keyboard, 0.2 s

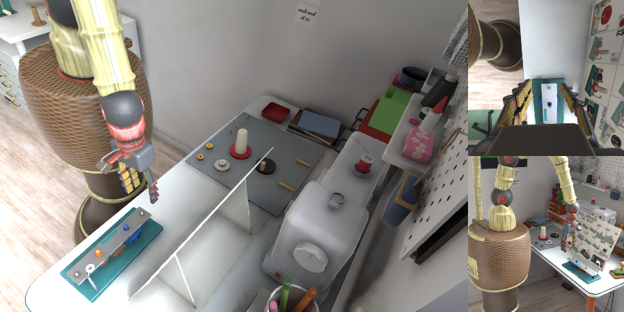R -192 664 508, 2 100 1, 84 -1 -54, 66. Base. Camera 1542, 6 71 70, 100 -8 0

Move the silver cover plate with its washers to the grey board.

> a23 r7 s43
